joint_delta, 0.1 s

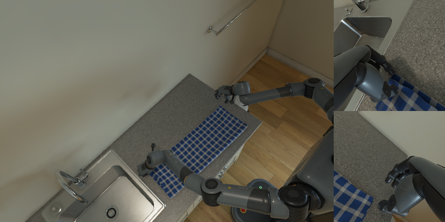R joints 47 50 -59 97 35 -63 60, 662 -165 1009, 0 0 -100, 100 1 0, 41, tips 17 18 124, 26 75 125, 6 75 124, -15 75 121. L joints 65 48 -91 45 73 -54 81, 706 467 934, -9 -15 -98, -52 -83 18, 11, tips 17 -27 124, 25 -66 125, 6 -44 74, -13 -41 66. Torso joints 782. Camera 250 567 2276, 42 -30 -86, -71 -70 -11

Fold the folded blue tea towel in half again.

R500500500500500500500501t500500500i501500500m500500500r500500500 L500500500500500500500501t500501500i500501500m500500501r500500501
